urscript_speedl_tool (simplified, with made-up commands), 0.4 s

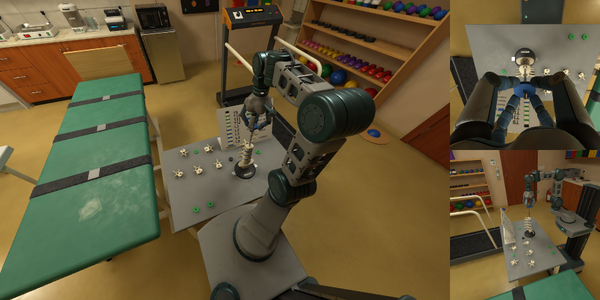R 131 464 515, 0 100 0, -92 0 39, 35, tips 0 -27 157, 27 0 157, 0 27 157, -27 0 157. Base. Head -22 52. Camera 858, 0 78 62, 100 0 0

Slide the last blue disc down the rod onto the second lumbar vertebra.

speedl(in_tool([0.002, -0.001, 0.061, 0.00, 0.00, 0.00]), a=5)
rq_move(222)
set_thumb([0.000, 0.000, 0.000])
set_index([0.000, 0.000, 0.000])
set_middle([0.000, 0.000, 0.000])
set_ring([0.000, 0.000, 0.000])
set_base([0.000, 0.000, 0.000])
set_head([0.00, 0.00])
